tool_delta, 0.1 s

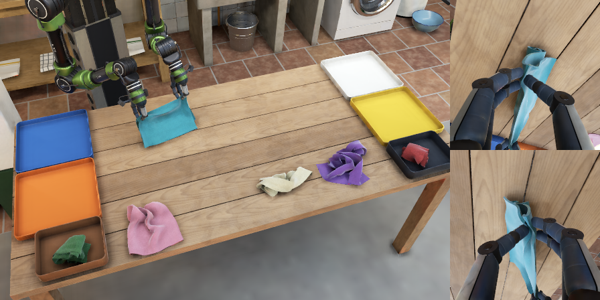R -365 1254 1325, 1 100 -1, -60 1 80, 5, tips 0 -2 145, 12 17 147, -12 23 146. L -203 1251 1459, 1 100 -1, 67 -2 -74, 1, tips 0 6 146, 12 -11 147, -12 -13 147. Base. Camera 1393, 0 74 67, 100 0 0

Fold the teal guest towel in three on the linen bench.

R502536494499500502495t500506497i500491497m500497499 L502465494501500498499t500491496i500507497m500508497 B500500500
